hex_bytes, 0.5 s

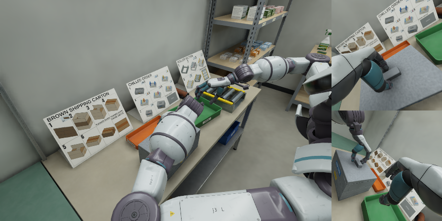R 239 562 882, -42 91 -1, -91 -42 -1, 73, tips 21 12 153, 30 104 155, 6 105 155. L 35 645 683, 2 100 1, 77 -1 -63, 44, tips 21 -26 153, 29 -90 155, 5 -91 154. Base. Camera 1671, 1 59 81, 100 -1 0

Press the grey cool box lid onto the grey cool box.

80080080080080080063D800800800800800800800800800880A5036F8008008008EC80C7F7801800800800800800800800800800
